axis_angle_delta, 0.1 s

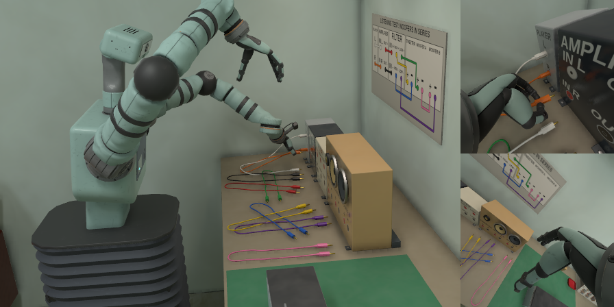R 457 -140 1305, -5 10 -99, 100 -7 -6, 81, tips 13 -10 103, 18 89 104, 3 90 105. L 616 489 861, 49 -6 -87, 0 -100 6, 2, tips 15 -28 90, 15 -47 92, 6 -38 53. Base. Camera 377 -1438 1562, -1 94 -33, 100 -2 -9

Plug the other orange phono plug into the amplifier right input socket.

right position: -0.1 0.0 0.0
left position: 1.3 -0.5 -1.6; rotation: -0.75 -0.60 0.28 1.3; gripper: 0.0; thumb: 0.1 -0.9 -0.4; index: 0.2 0.8 -0.5; middle: 0.0 0.0 0.0
base: 0.0 0.0 0.0
